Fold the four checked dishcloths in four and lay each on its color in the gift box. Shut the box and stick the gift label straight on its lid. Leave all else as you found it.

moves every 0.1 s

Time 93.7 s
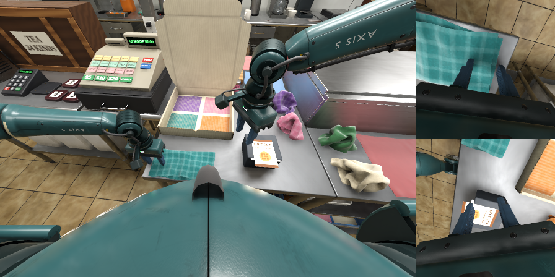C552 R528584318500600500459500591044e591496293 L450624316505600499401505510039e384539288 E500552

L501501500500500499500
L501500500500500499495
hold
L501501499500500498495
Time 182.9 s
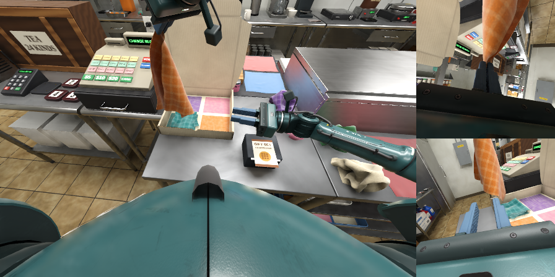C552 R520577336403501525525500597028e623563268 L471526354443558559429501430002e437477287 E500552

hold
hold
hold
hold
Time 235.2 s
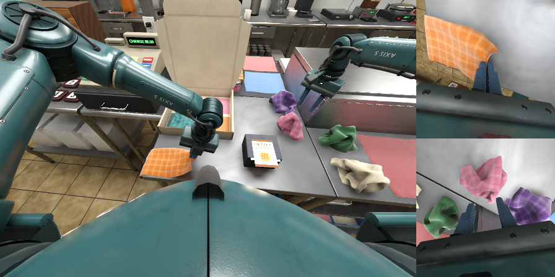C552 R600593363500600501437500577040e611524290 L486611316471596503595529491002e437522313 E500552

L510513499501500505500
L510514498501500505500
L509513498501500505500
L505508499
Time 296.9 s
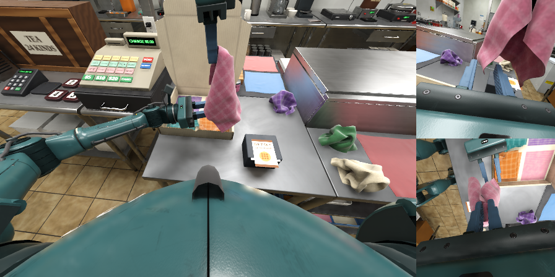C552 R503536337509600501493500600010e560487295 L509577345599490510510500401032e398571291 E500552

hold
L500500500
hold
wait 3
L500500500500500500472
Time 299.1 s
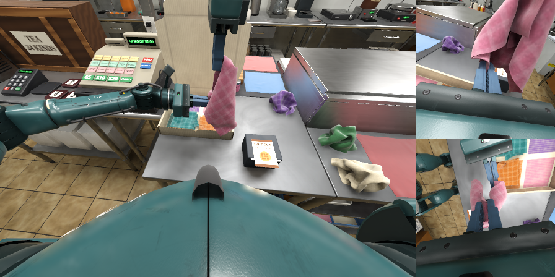C552 R505541337494600501495499600010e572489296 L506572344598517508508500400002e392548296 E500552

R505508499499501508500 L490489500499502516500
R505509499499501508500 L490488500499502516500e503448502
R505509499500502509500e521506497 L490488499499502517500e506449500
R506509499500502509500 L490488499499501517500e507455498
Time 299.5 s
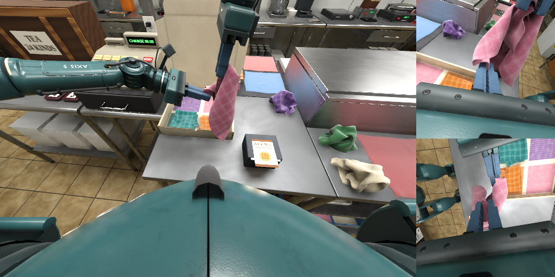C552 R507545336481598500498499600010e581493295 L501567344591541505505500400002e393527296 E500552

R507508499500501509500 L490488498499502516500e510457497
R507509499500501508500 L489488499499502516500e512460496
R506508500500502508500 L489488500499502517500
R506508499499502509500 L488488500499502517500
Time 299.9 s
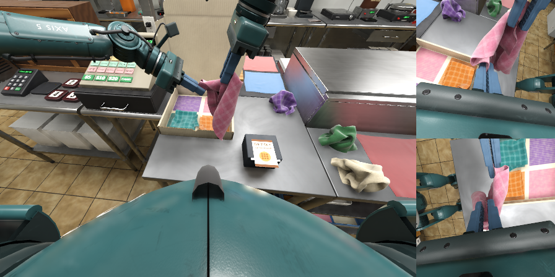C552 R510548336470595501499499600010e590497294 L497562344581559503503500400002e398509295 E500552

R506507499499501509500 L489488499500502516500
R505508499500501509500 L489488499500502516500
R499510500500502510500 L490488498500502517500
R494511501500502511500 L492488498500501517500
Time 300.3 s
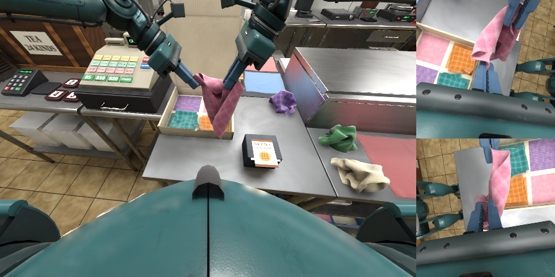C552 R512552336455589501502500600010e598503292 L491556343561579500500500400002e404497292 E500552

R491511502501502511500 L493487499501501517500
R491511502501502511500 L493487499501502517500
R491511501501502512500 L492487498501502517500e521483498
R491511501501502512500 L492487498500501518500e521485498
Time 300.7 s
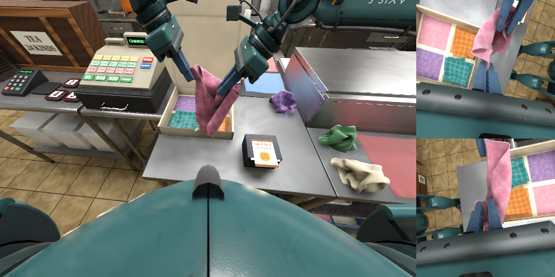C552 R508557336441581504505499600010e603510293 L488551343539592500498501400002e413488290 E500552

R491511502501502511500 L492486498501502518500e523485497
R492511502501502511500 L492486498501502517500
R492511501501502512500 L492486498501502517500
R492511501501502512500 L493486498500502517500e521493500
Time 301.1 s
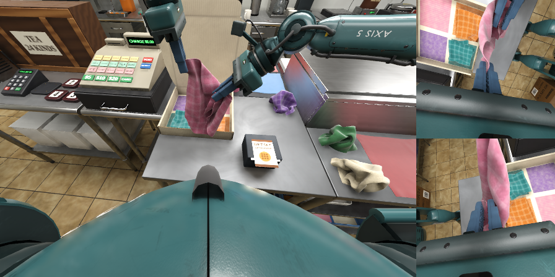C552 R504562337428569507509499600010e607518293 L484544342514599501495502400002e424482289 E500552

R492511502501502512500 L493486498500502518500e521495501
R492510502501502511500 L492486498501501517500e523493498
R492510501501502511500 L492485498501501517500e525491495
R493510501501502512500 L492484498501502518500
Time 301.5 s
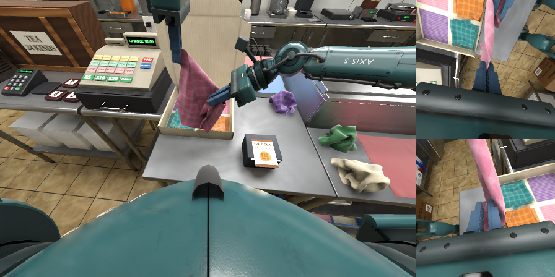C552 R501567338418556510512499599010e609527293 L481538341488599502493501400002e433479288 E500552

R493509501501502512500 L492484499501502518500
R493509501500501511500 L493485499501502516500
R495506500500501507500 L496490499500501510500
hold
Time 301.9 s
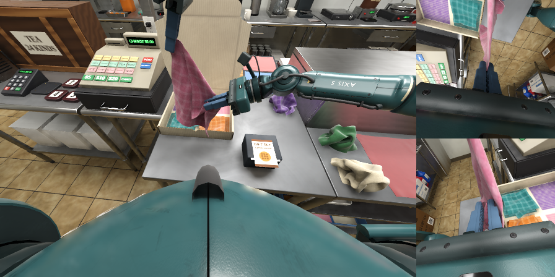C552 R498570338411543512514500599010e611537292 L478532341467594504490501400002e442477286 E500552

hold
L499500500
hold
R500500500500500500520
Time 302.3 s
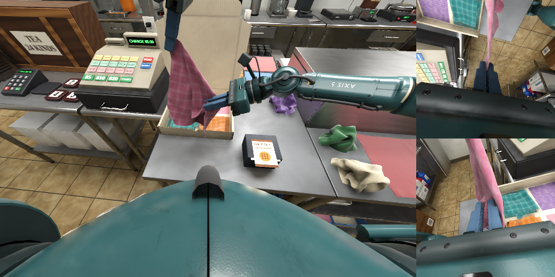C552 R498570338410542513514500599010e611537292 L478532341466594503490500400002e442477286 E500552

hold
hold
hold
hold
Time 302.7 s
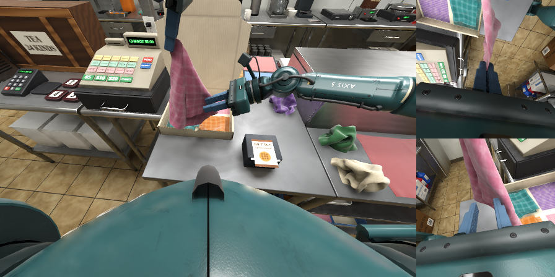C552 R498570338410542513514500599030e611537292 L478532341466594504490500400002e442477286 E500552

hold
R500500500
R504502500500500502500
R512505499501500507500
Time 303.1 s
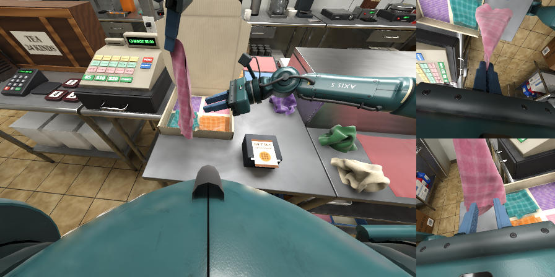C552 R499570338410541513514500599030e611538292 L478532341466594504490500400002e442477286 E500552

R520508498502501512500
R524510497502502514500
R524510497502502515500
R522510498503502515500
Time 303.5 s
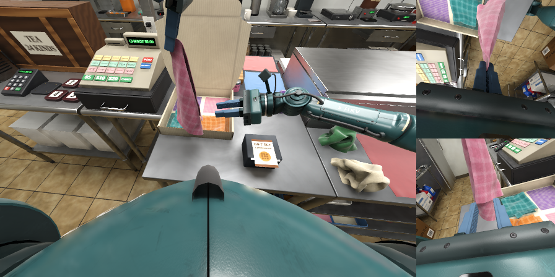C552 R508574337404523516516500599030e618555280 L478532340466594504490500400002e442477286 E500552

R522510499503502514500
R523510498502501514500
R521508498502501512500
R511504499501501507500
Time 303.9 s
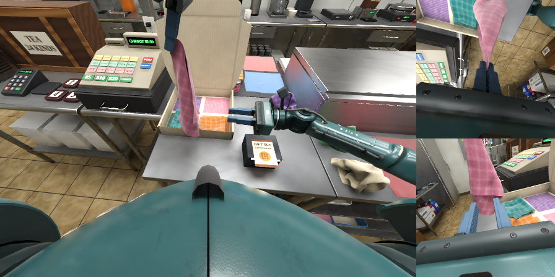C552 R518578336402503519519500598030e620567269 L478532341466594504490500400002e442477286 E500552

hold
hold
hold
hold
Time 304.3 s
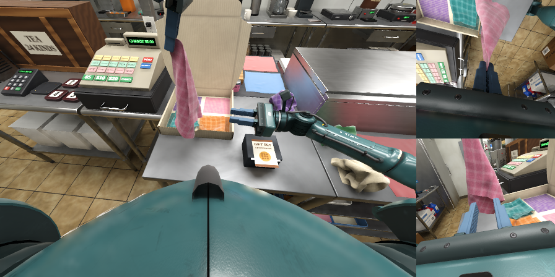C552 R519579336402501519519500598030e620568268 L478532341466594504490500400002e442477286 E500552

hold
hold
hold
hold
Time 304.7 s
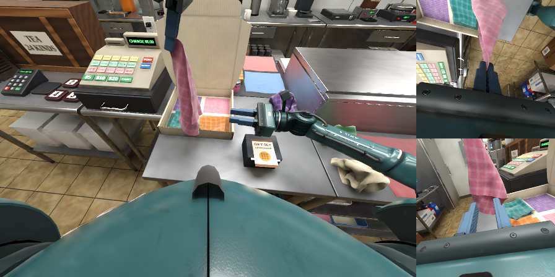C552 R519579336402501519519500598030e620568268 L478532341466594504490500400002e442477286 E500552

hold
hold
hold
hold
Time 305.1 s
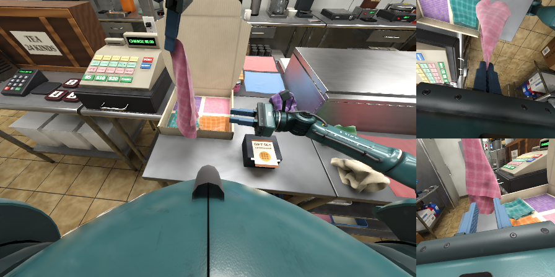C552 R519579336402501519519500598030e620568268 L478532341466594504490500400002e442477286 E500552

hold
hold
hold
hold
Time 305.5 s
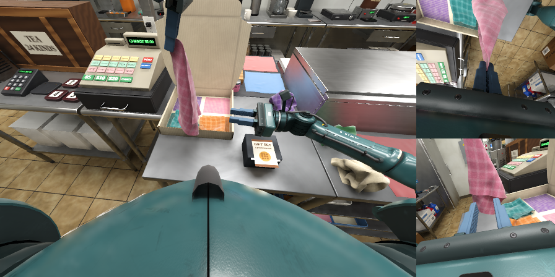C552 R519579336402501519519500598030e620568268 L478532341466594504490500400002e442477286 E500552

hold
hold
hold
hold
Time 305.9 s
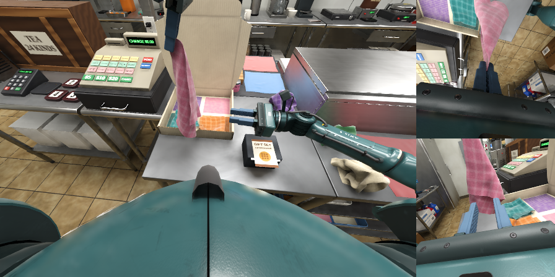C552 R519579336402501519519500598030e620568268 L478532341466594504490500400002e442477286 E500552

hold
hold
hold
hold
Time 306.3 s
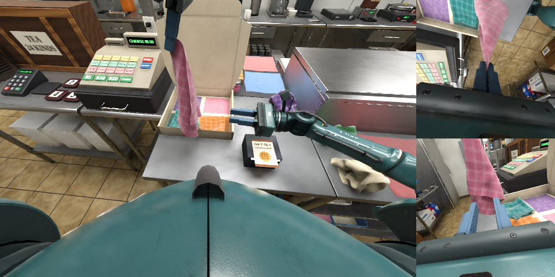C552 R519579336402501519519500598030e620568268 L478532341466594504490500400002e442477286 E500552

hold
hold
hold
hold
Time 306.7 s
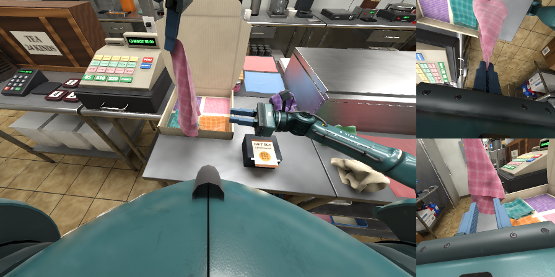C552 R519579336402501519519500598030e620568268 L478532341466594504490500400002e442477286 E500552

hold
hold
hold
hold
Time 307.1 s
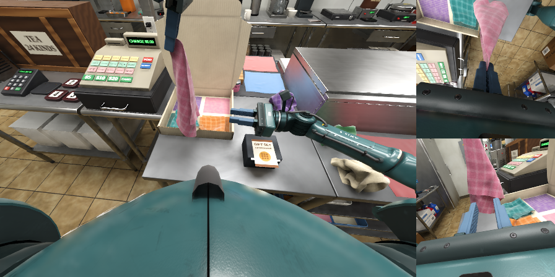C552 R519579336402501519519500598030e620568268 L478532341466594504490500400002e442477286 E500552

hold
hold
hold
hold
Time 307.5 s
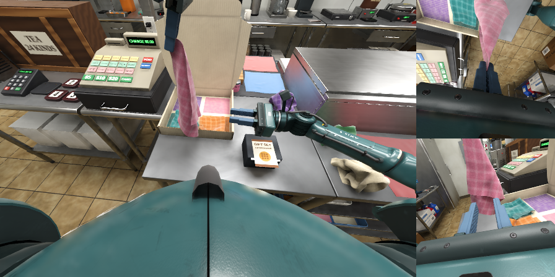C552 R519579336402501519519500598030e620568268 L478532341466594504490500400002e442477286 E500552

hold
hold
hold
hold
